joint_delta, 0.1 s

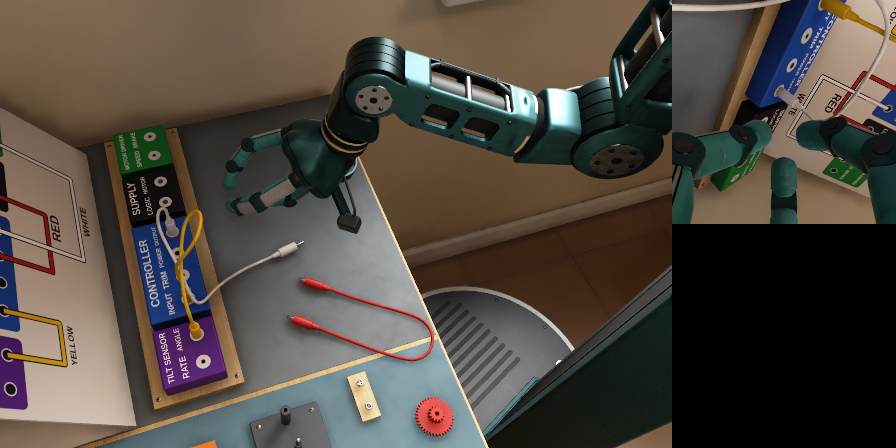R joints -41 -4 108 5 -88 -17, 369 310 109, 44 71 -55, 29 46 84, 20, tips 0 -19 153, 16 9 152, -16 9 152. Torso joints 774. Base. Camera -5 544 757, 35 -39 -85, -68 -73 6

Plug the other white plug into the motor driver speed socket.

R496513506423478276499t500501500i500500500m501500500 B500500500
